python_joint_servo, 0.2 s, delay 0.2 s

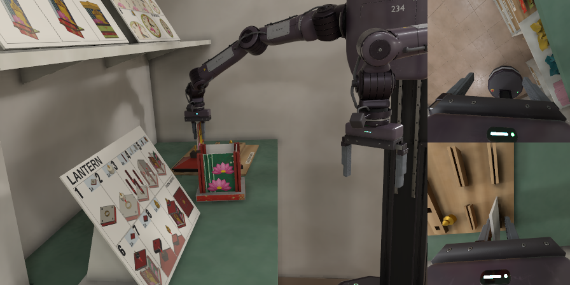R joints 63 80 -129 31 -37 47 -147, 199 -802 66, 0 0 -100, 56 -83 0, 26. L joints 83 33 -92 89 -84 -6 145, 503 144 160, 0 0 -100, 0 -100 0, 110. Torso joints 829. Base. Camera 1336 541 479, -65 -72 -25, -73 68 -7
right.servo_j([1.093, 1.392, -2.244, 0.544, -0.652, 0.825, -2.558])
right.gripper.move(0.026)
left.servo_j([1.450, 0.582, -1.610, 1.547, -1.461, -0.098, 2.533])
left.gripper.move(0.110)
torso.move(0.829)
base.move(0.000, 0.000, 0.000)

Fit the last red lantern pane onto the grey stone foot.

right.servo_j([1.096, 1.393, -2.244, 0.546, -0.656, 0.822, -2.560])
right.gripper.move(0.000)
